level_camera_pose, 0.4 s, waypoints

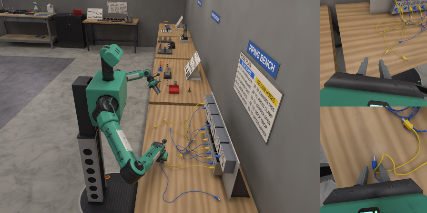R 43 1161 1248, 12 91 41, 96 0 -28, 33. L 20 967 1956, 55 79 -28, -45 0 -89, 33. Base. Camera 1184, 2 50 87, 100 -3 0
R511790562512591541596500472033 L505742739555579472455500411033 B500500500

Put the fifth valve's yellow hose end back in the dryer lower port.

R518788560512591541596500472033
